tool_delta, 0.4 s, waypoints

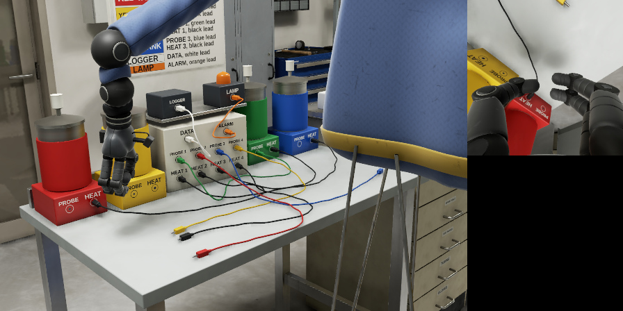R -298 461 1300, -8 98 21, -23 18 -96, 19, tips 0 -21 159, 15 20 160, -15 20 160. Base. Camera 575, -1 28 96, 100 3 0

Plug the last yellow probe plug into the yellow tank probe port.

R563502500485493450500t500500500i500500500m500500500
